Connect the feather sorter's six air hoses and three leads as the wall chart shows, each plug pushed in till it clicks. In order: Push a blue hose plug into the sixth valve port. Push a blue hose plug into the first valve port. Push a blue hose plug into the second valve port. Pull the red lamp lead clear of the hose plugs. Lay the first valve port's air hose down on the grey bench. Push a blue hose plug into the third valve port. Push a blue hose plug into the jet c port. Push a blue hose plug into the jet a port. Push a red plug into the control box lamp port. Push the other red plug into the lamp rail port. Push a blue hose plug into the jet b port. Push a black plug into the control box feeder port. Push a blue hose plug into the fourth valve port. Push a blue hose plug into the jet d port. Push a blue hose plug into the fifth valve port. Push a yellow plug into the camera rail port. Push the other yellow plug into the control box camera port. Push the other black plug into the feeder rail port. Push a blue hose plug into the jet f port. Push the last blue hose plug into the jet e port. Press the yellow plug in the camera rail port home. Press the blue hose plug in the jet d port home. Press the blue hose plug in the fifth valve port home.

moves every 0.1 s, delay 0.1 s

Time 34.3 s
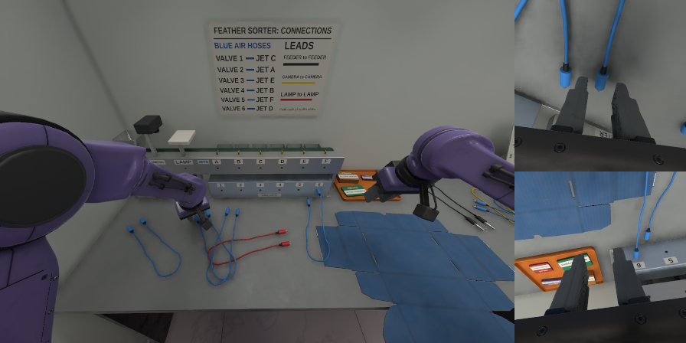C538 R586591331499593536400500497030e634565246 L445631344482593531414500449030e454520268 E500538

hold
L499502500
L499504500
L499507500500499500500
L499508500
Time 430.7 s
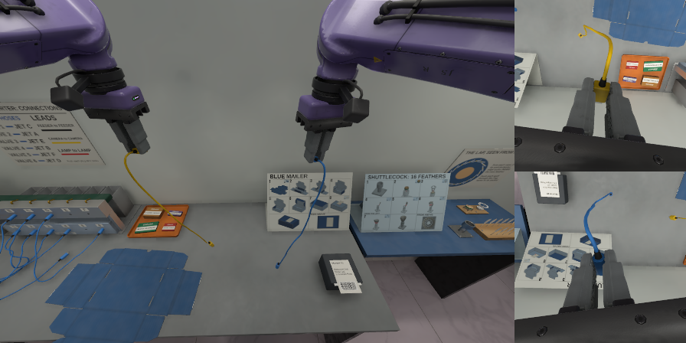C538 R535555326499600502403499475013e581513256 L434552330501600502401501511017e417514247 E500538

hold
B499500501
B496500507
B490500517
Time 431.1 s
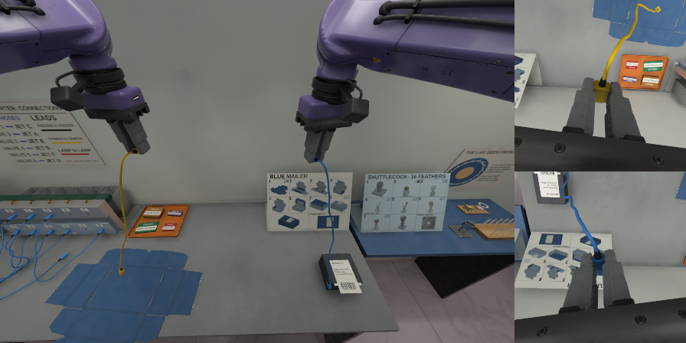C538 R535555326499600502403499475013e581513256 L434552330501600502401501511017e417513247 E500538

B484500528
R498498496 L498499496 B478499539
R497498496 B472499548
L498499496 B467498556
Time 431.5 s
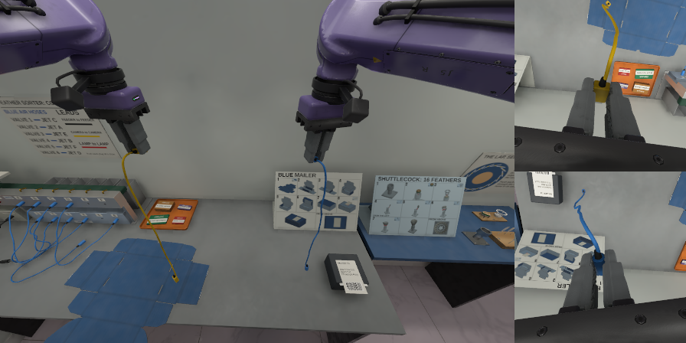C538 R535555326498600502403499475013e581513255 L434552330501600501401500511017e416513246 E500538

L499499497 B463498563
B459497570
R500499499 L500499498 B456497574
R500499498 B453497579
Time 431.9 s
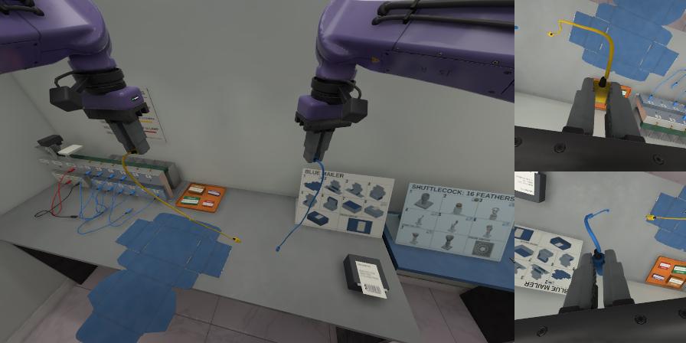C538 R535555327499600502403499475013e581513256 L434552330501600502401501511017e417513246 E500538

B451496582
L500499498 B450496584
B451496583
L501499499500499501500 B452496581
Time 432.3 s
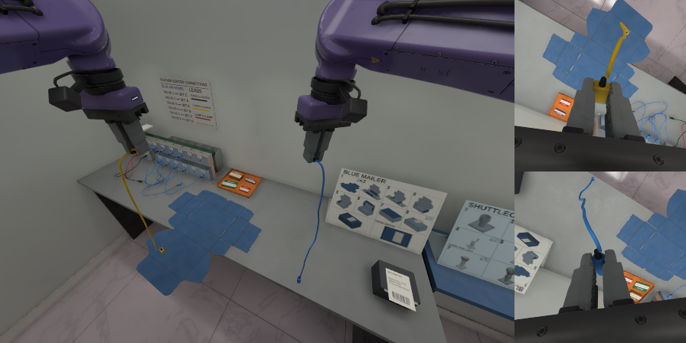C538 R534555327499600502403499475013e581513256 L434552330501600502401501511017e417514247 E500538

B453496580
B454496576
L502500500500500500500 B457497571
B461497564
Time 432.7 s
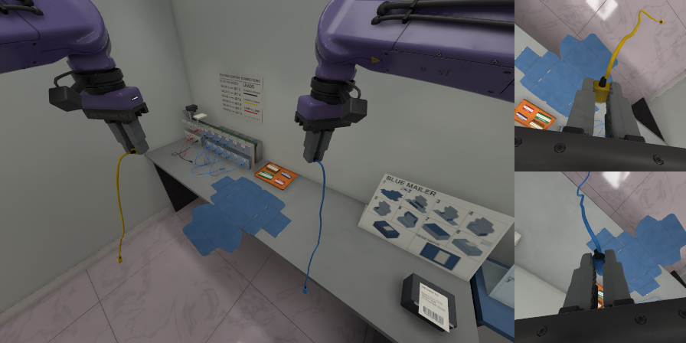C538 R534555327499600502403500475013e581513256 L433552330500600502401500510017e417513247 E500538

L502500501 B466498558
B470498550
L503500503 B476498540
B481499531
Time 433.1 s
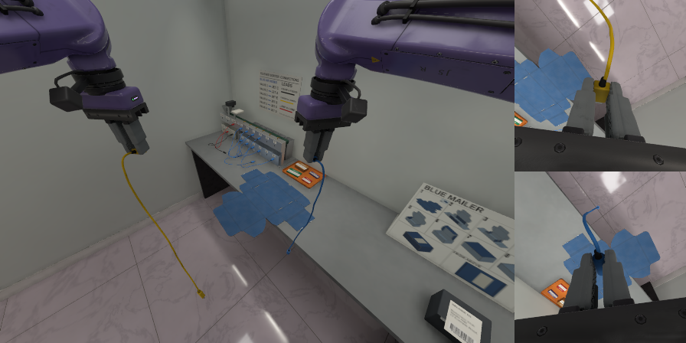C538 R534555327499600503403500475013e581513257 L434552330501600502401500510017e417514248 E500538

R502501501 L502500502 B487499521
B493499512
R503500501 L502501502 B499499508
R502500503 L502501503 B504499514
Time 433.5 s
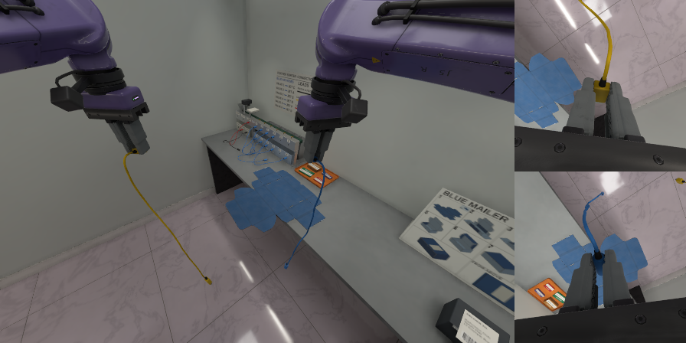C538 R534555327499600503403500475013e581513257 L434552330501600502401500510017e417513248 E500538

B507499529
R498501502 L498500501 B510500544
B513500556
B515500565
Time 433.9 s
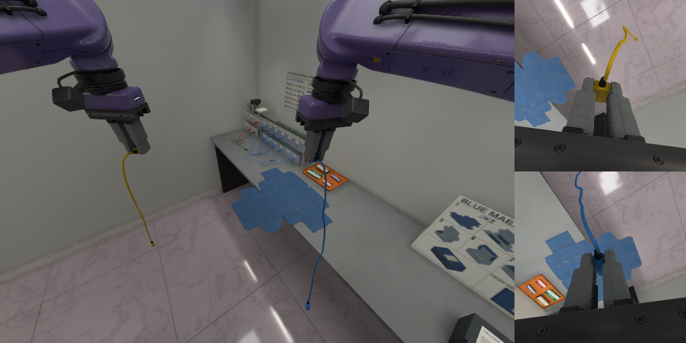C538 R535555327498600502403499475013e580513256 L434552330500600502401500510017e416513247 E500538

B516500573
L500500500 B518501580
R500500500 B519501583
B519501584
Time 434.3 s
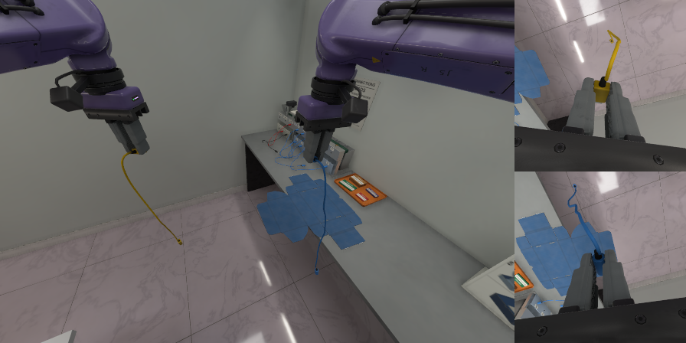C538 R534555326499600502403499475013e581513256 L434552330501600502401500510017e417513247 E500538

L498500500 B519501582
B518501578
B516501572
R501499499 B514501562
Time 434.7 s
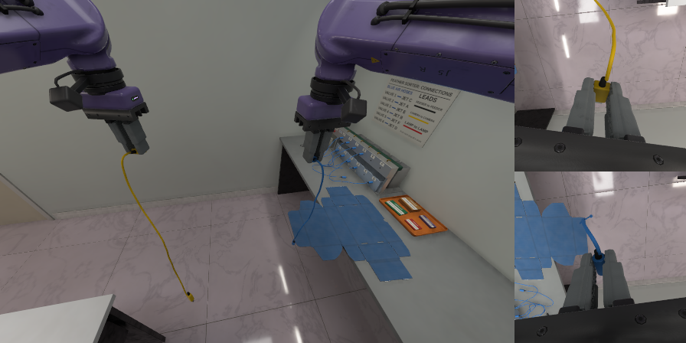C538 R534555326499600502403499475013e581513256 L433552330501600502401500510017e417513246 E500538

L502499498 B512500549
B508500535
R503500499 B505500522
L502499499 B504500508
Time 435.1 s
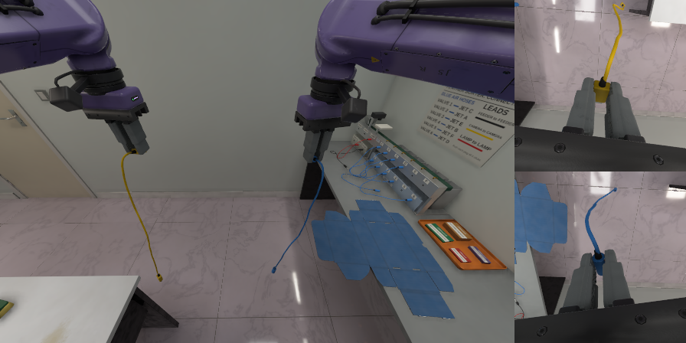C538 R534555327499600502403500475013e581513256 L434552330501600502401500510017e417513246 E500538

L503499499 B508500500
Le497502502 B518500498
R502501502 B529500500
R501502506 B540500503
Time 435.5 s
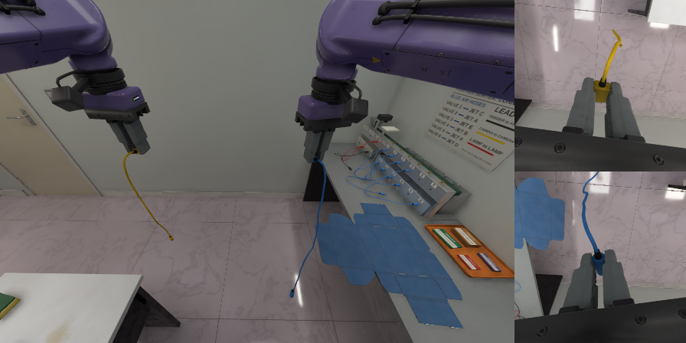C538 R535555327499600503403500475013e581514258 L434551330500600502401500510017e417514249 E500538

B549500504
L498502505 B557500503
B562501503
L500500500500501500500 B566501503
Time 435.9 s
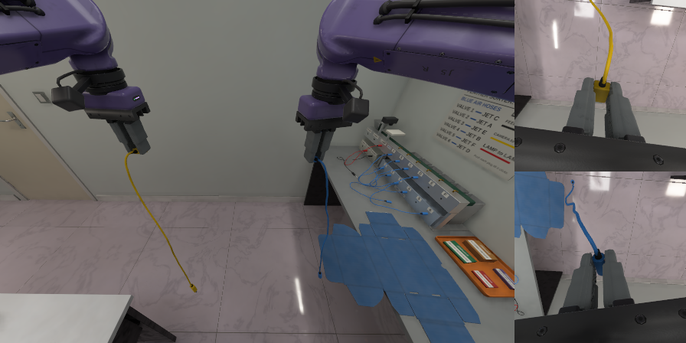C538 R535555326499600502403499475013e581513256 L434552330500600502401500510017e416514247 E500538

L501500500 B569501502
B571501500
B570501500
B567500499
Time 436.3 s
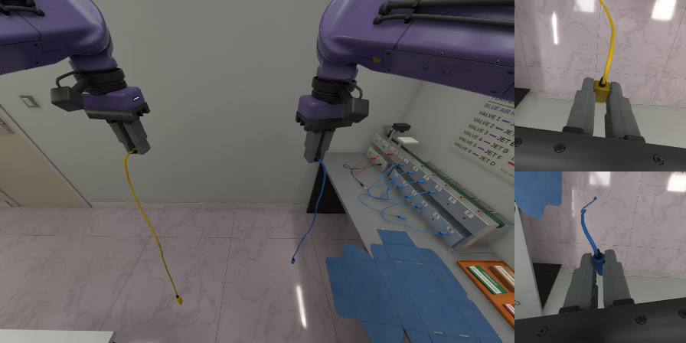C538 R535555327499600503403499475013e581513256 L434552330500600502401500511017e416514248 E500538

B562500499
B556500500
B548501501
B539500500
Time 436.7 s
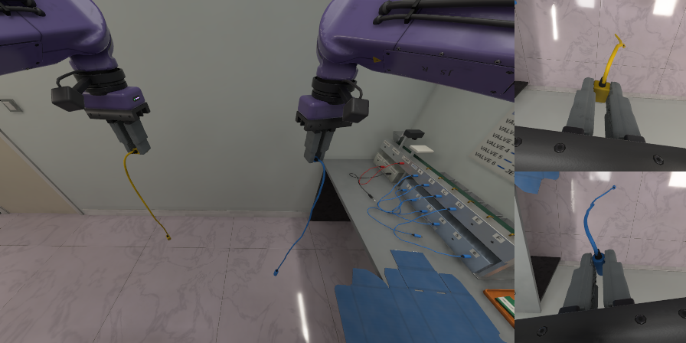C538 R535555326499600502403499475013e581513255 L434552330500600501401500511017e416514246 E500538

B528500498
B517500498
B507500500
B502500500
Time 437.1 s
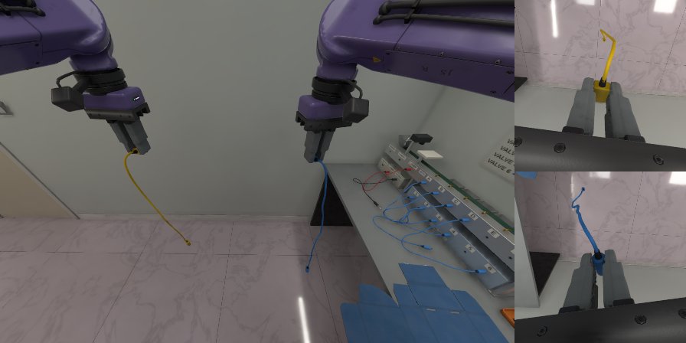C538 R535555326499600502403499475013e581513255 L434552330501600501401500511017e416514246 E500538

B501500499
B502500499
B504500499
B505500499
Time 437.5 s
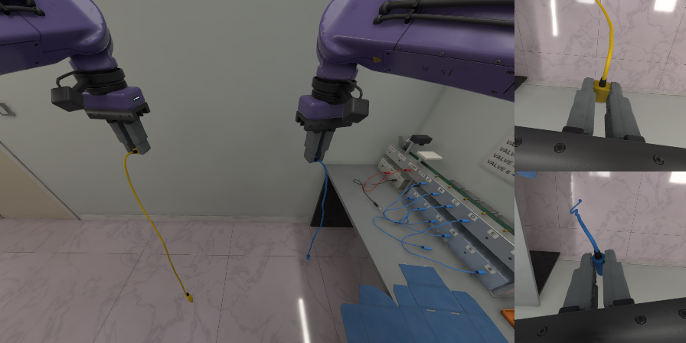C538 R535555327499600503403499475013e581513257 L434552330500600502401500511017e416514248 E500538

B506500500
B506500500
B507500500
B508500500
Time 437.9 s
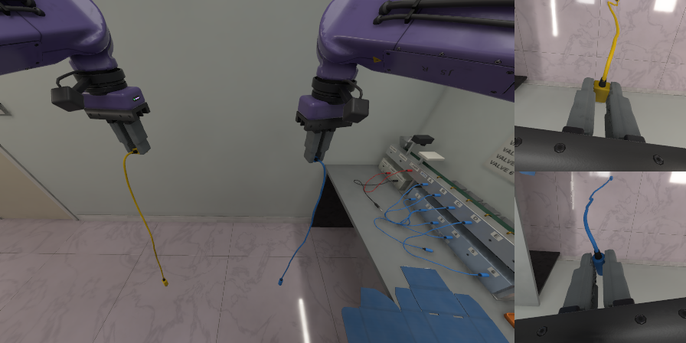C538 R535555326499600502403499475013e581513256 L434552330500600502401500511017e416514247 E500538

B509500500
B510500500
B511500500
B511500500
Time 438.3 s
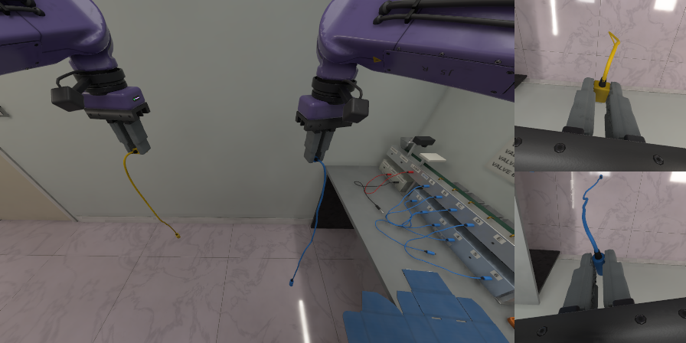C538 R535555326499600503403499475013e581513256 L434552330500600502401500511017e416514248 E500538

B511500500
B511500500
B511500500
B511500500
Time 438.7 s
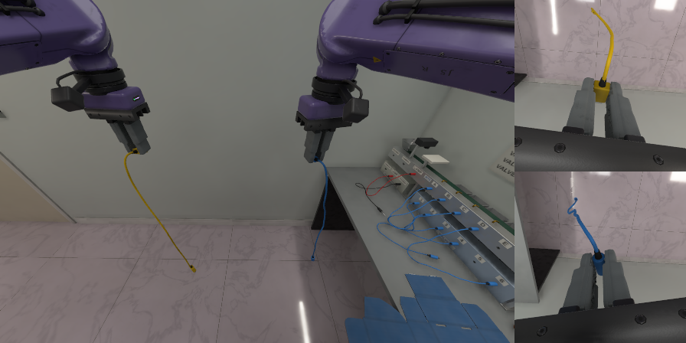C538 R535555326499600502403499475013e581513256 L434552330500600502401500511017e416514248 E500538

B511500500
B511500500
B511500500
B510500500
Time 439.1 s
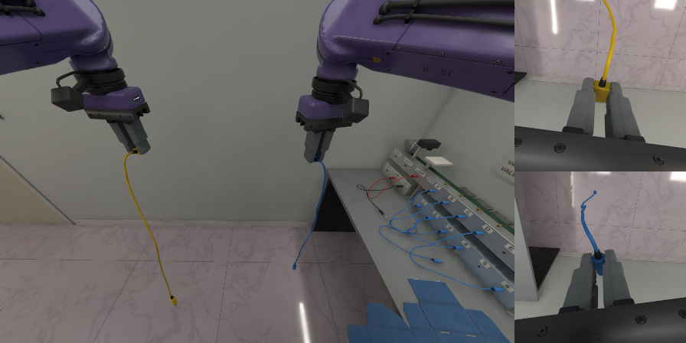C538 R535555326499600502403499475013e581513256 L434552330500600502401500511017e416514247 E500538

B509500500
B509500500
L500499499 B509500500
B508500500
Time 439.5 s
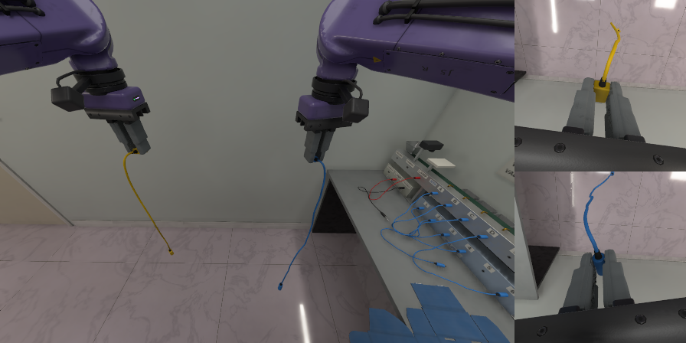C538 R535555326499600502403499475013e581513256 L434552330500600502401500511017e416514247 E500538

B506500500
B505500500
B505500500
B504500500
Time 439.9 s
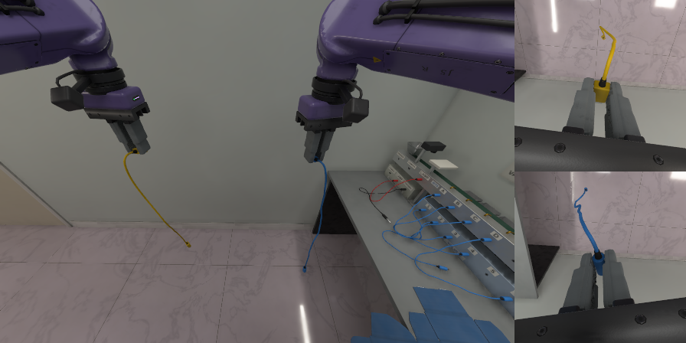C538 R535555326499600502403499475013e581513256 L434552330500600502401500511017e416514247 E500538

B503500500
hold
hold
hold
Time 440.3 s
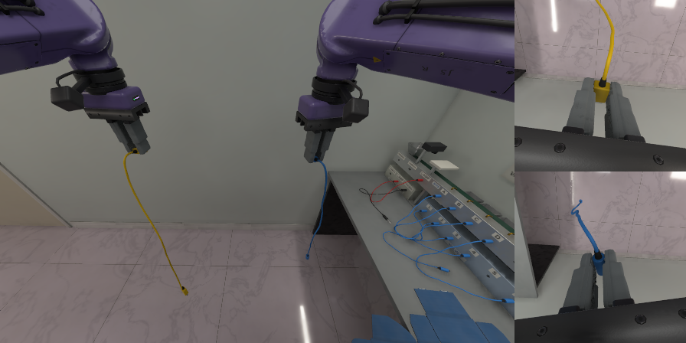C538 R535555326499600502403499475013e581513256 L434552330500600502401500511017e416514247 E500538

hold
B501500500
hold
B502500500
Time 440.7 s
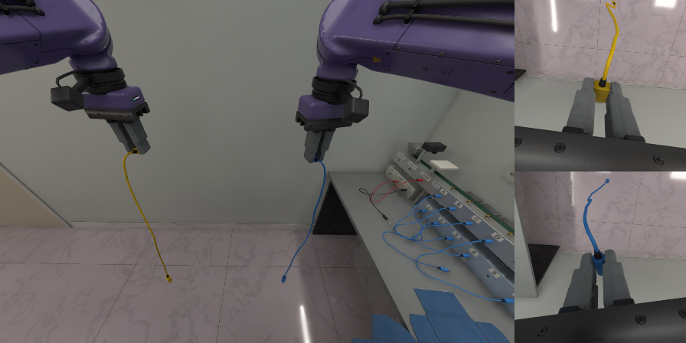C538 R535555327499600503403499475013e581513256 L434552330500600502401500511017e416514248 E500538

B502500500
B503500500
B503500500
B503500500
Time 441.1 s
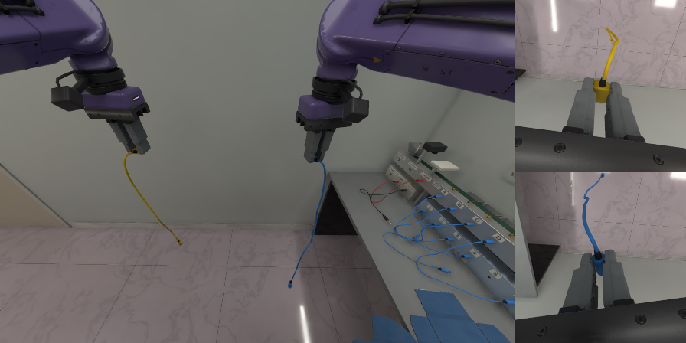C538 R535555326499600502403499475013e581513256 L434552330500600502401500511017e416514247 E500538

B504500500
B504500500
B504500500
B504500500
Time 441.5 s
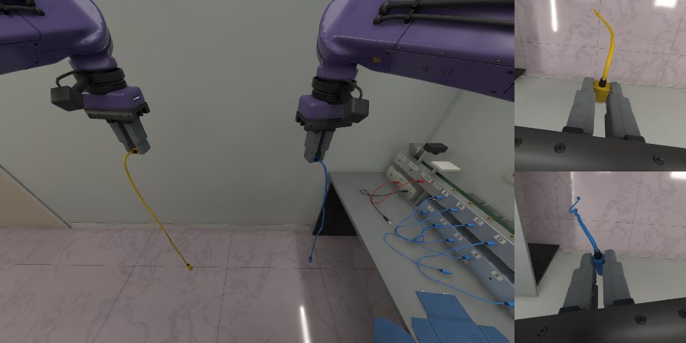C538 R535555326499600502403499475013e581513256 L434552330500600502401500511017e416514247 E500538

B505500500
B505500500
B505500500
B505500500
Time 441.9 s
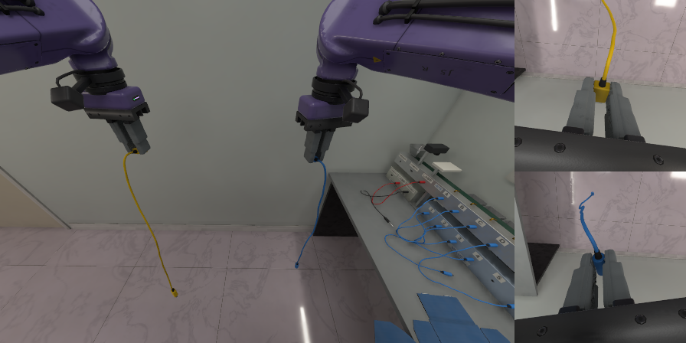C538 R535555326499600502403499475013e581513256 L434552330500600502401500511017e416514248 E500538

B505500500
B506500500
B506500500
B506500500
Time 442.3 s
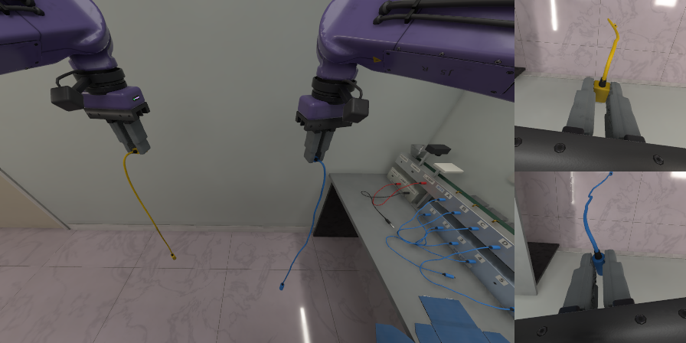C538 R535555326499600502403499475013e581513256 L434552330500600502401500511017e416514247 E500538

B505500500
B506500500
B506500500
B506500500
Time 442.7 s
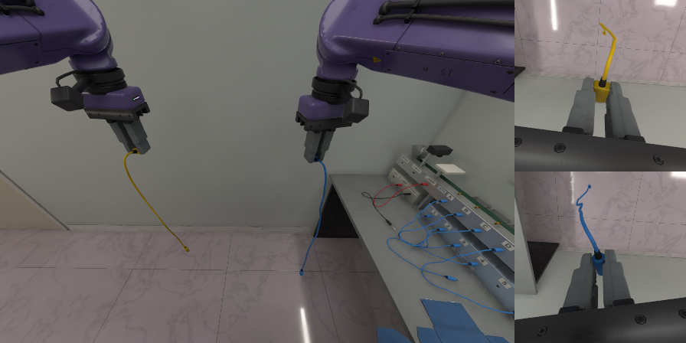C538 R535555326499600502403499475013e581513256 L434552330500600502401500511017e416514247 E500538

B505500500
B505500500
B505500500
B506500500
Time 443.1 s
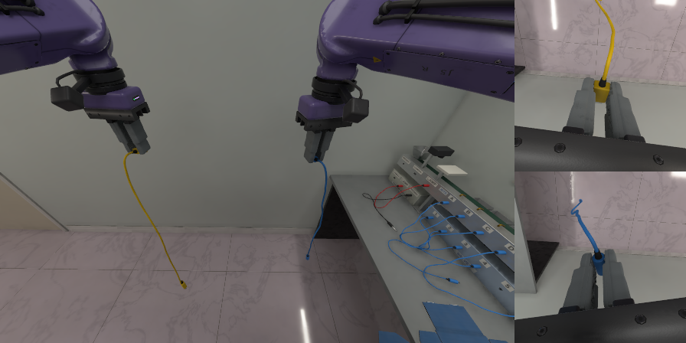C538 R535555326499600502403499475013e581513256 L434552330500600502401500511017e416514247 E500538

B505500500
B505500500
B505500500
B505500500
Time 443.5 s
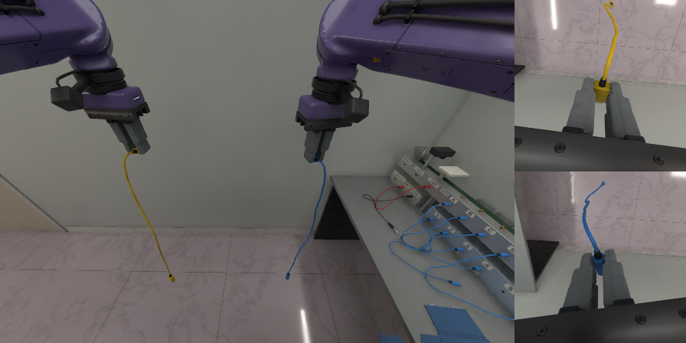C538 R535555326499600502403499475013e581513256 L434552330500600502401500511017e416514247 E500538

B504500500
B504500500
B504500500
B503500500
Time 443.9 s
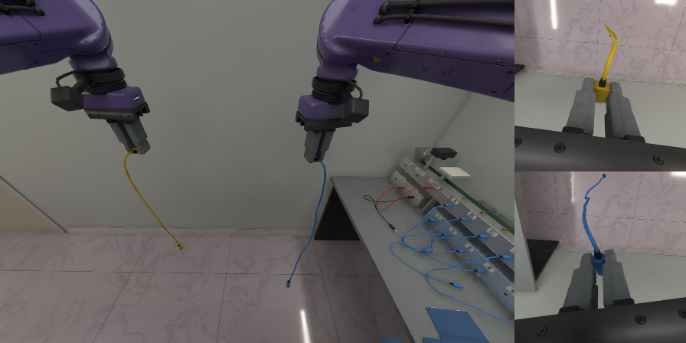C538 R535555326499600502403499475013e581513256 L434552330500600502401500511017e416514247 E500538

B503500500
B503500500
hold
B502500500
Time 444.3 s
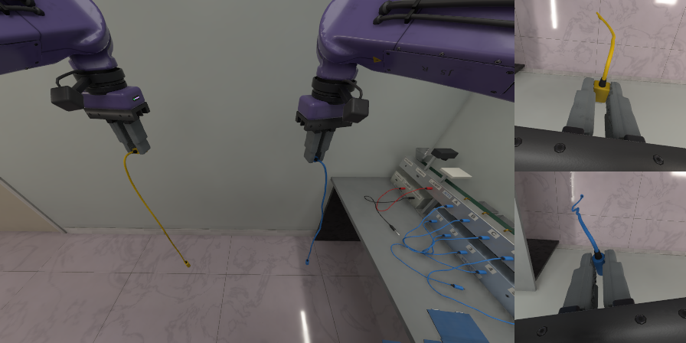C538 R535555326499600502403499475013e581513256 L434552330500600502401500511017e416514247 E500538

hold
B502500500
hold
hold
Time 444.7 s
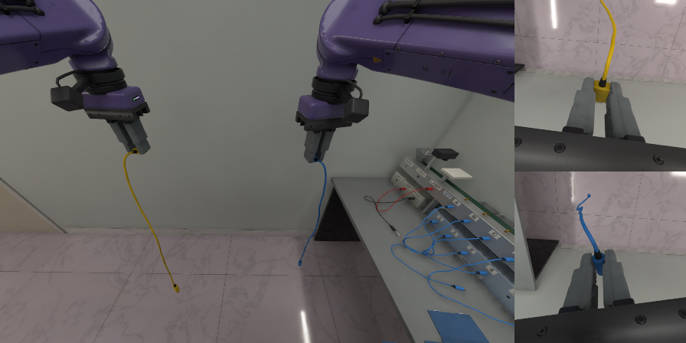C538 R535555326499600502403499475013e581513256 L434552330500600502401500511017e416514247 E500538

B502500500
B510500500
B523500500
B536500500
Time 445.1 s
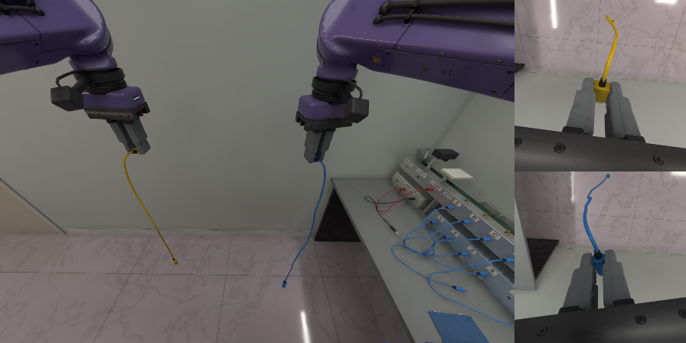C538 R535555327499600503403499475013e581513257 L434552330500600502401500511017e416514249 E500538

B548500500
B557500500
B563500500
B566500500
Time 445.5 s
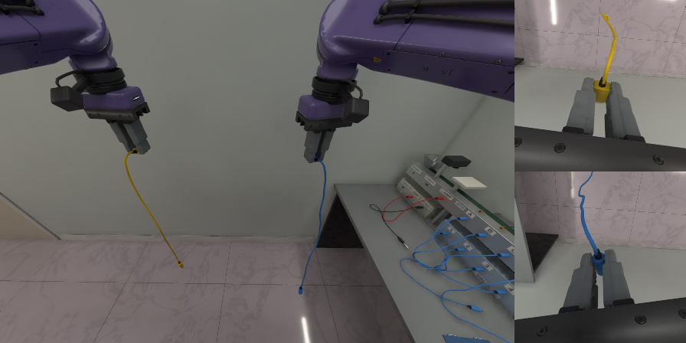C538 R535555327499600503403499475013e581513256 L434552330501600502401500511017e416514248 E500538

B565500500
B560500500
B553500500
B543500500
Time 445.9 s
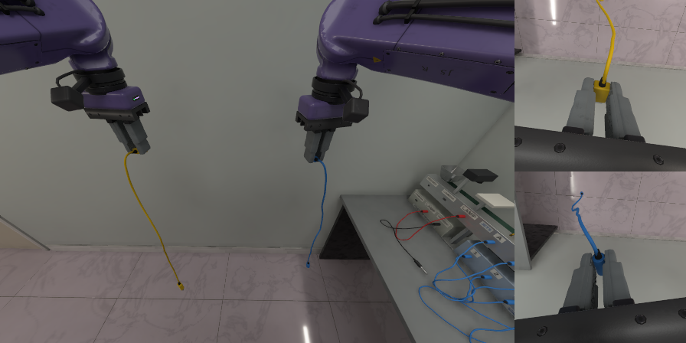C538 R535555326499600502403499475013e581513255 L434552330500600502401500511017e416514247 E500538

B531500500
B517500500
B507500498
B503500494
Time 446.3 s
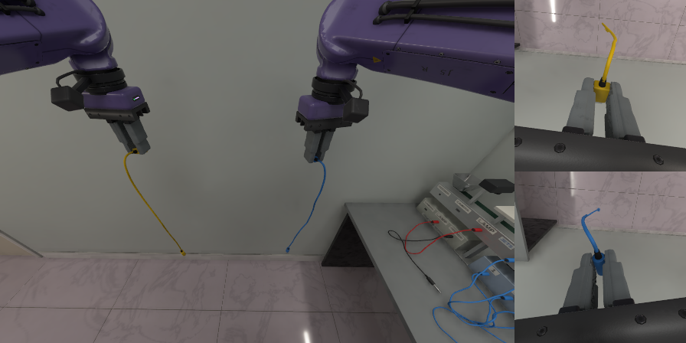C538 R535555326499600502403499475013e581513254 L434552330500600501401500511017e416514246 E500538

B505500486
B509500478
L502502505 B513500471
L502502506 B516500465
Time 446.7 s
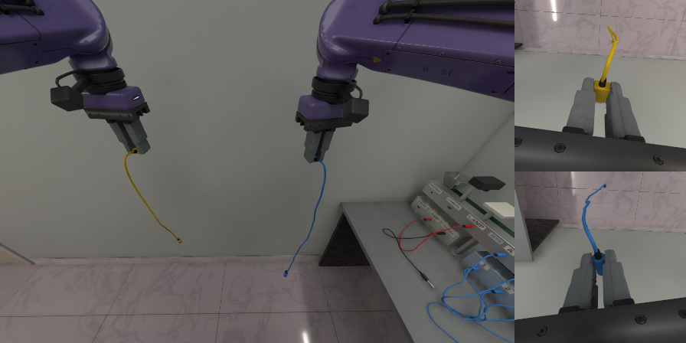C538 R535554327499600503403500475013e581513258 L434552330501600503401500511017e416514249 E500538

R502501502 B519500458
B522499451
B525499444
L502499500 B527499439
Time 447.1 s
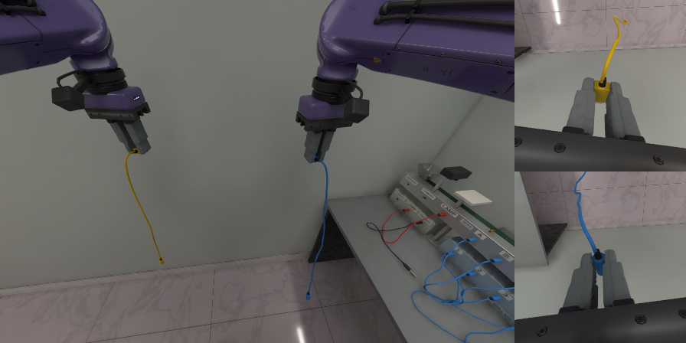C538 R535555326499600502403499475013e581513256 L434552330501600502401500511017e416514248 E500538

R502501502 B529499434
B532498429
B534498424
L502500500 B536498421
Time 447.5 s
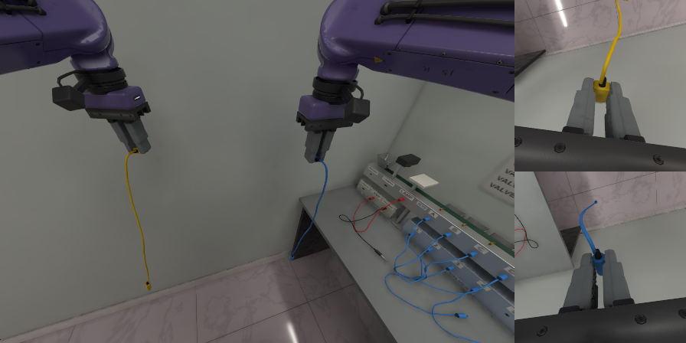C538 R535555326499600502403499475013e582513256 L434552330501600502401500511017e416514248 E500538

B537497418
B538497414
B539497413
B540497412
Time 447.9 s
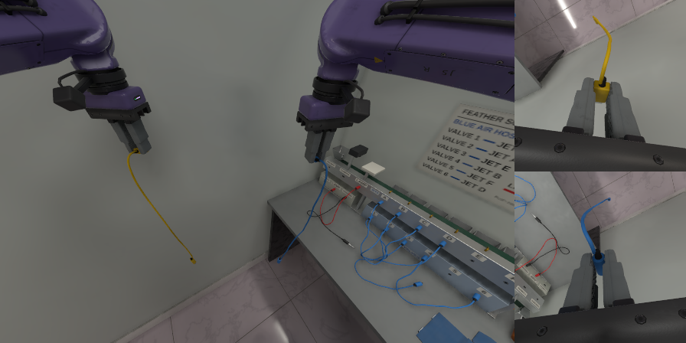C538 R535555326499600502403499475013e582513256 L435552330501600502401500511017e416514248 E500538

B540496411
B540496410
B540496413
L502499499 B539497415
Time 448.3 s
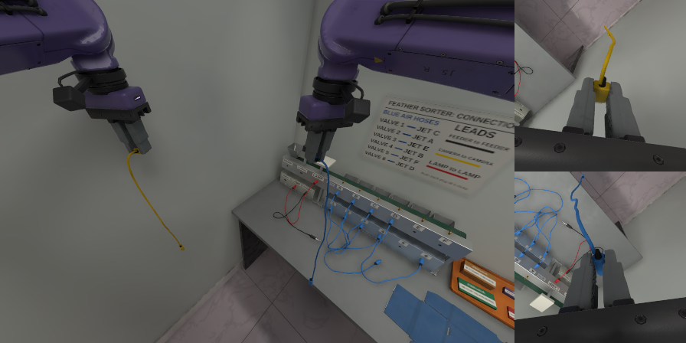C538 R535555326499600502403499475013e582513256 L435552330501600502401500511017e417514247 E500538

B538497417
B538497418
B537497420
B534497424
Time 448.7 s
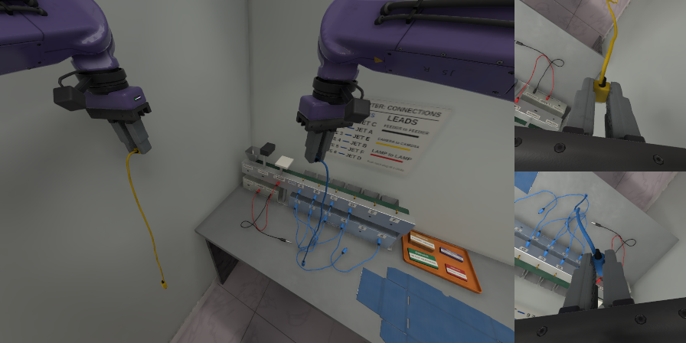C538 R535555326499600502403499475013e581513256 L435552330501600502401500511017e416514248 E500538

B532497429
B530497435
B528498440
L499499498 B526498446
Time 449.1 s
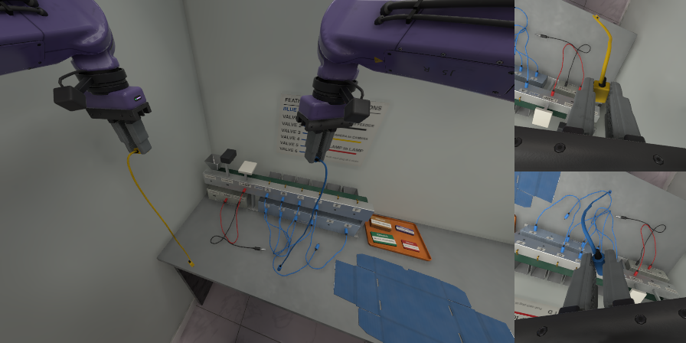C538 R535555326499600502403499475013e581513255 L434552330500600502401500511017e416514247 E500538

B523498451
B520498457
B517499464
R500499498 B514499470
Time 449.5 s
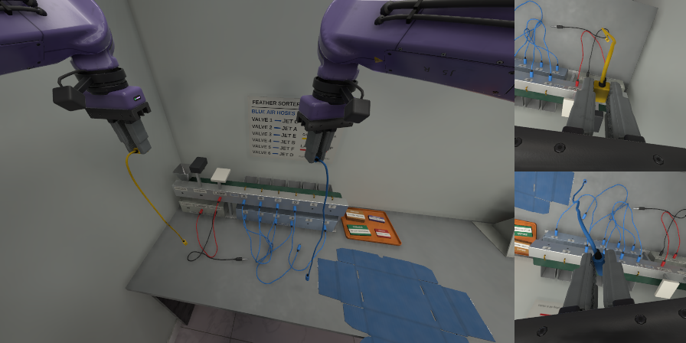C538 R535555326499600502403499475013e581513255 L434552330500600502401500511017e416514247 E500538

R499499498 L499499497 B510499476
B507499482
R498499498 L498499497 B504499490
R498499499
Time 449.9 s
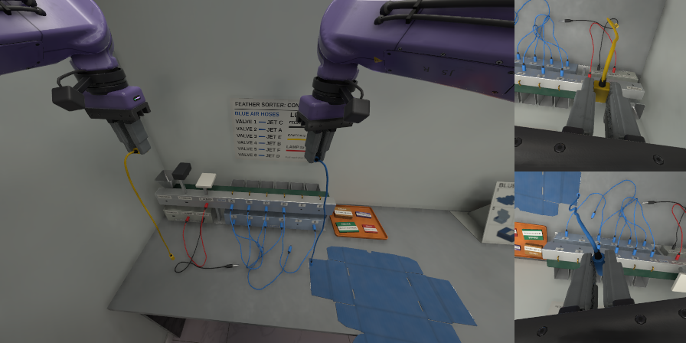C538 R535555326499600502403499475013e581513256 L434552330500600502401500511017e416514247 E500538

hold
hold
L500500500
hold
